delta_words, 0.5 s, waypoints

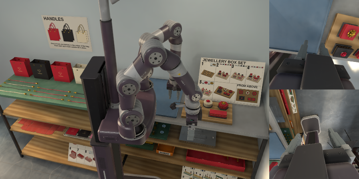R 220 871 893, 0 100 0, -15 0 -99, 94. L 210 1029 1380, 1 100 1, 96 -1 -30, 42. Base. Camera 1122, -3 57 82, 100 6 0

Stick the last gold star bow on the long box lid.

R left 1 tipaway 0 L left 199 away 27 tipaway 0 B500500500
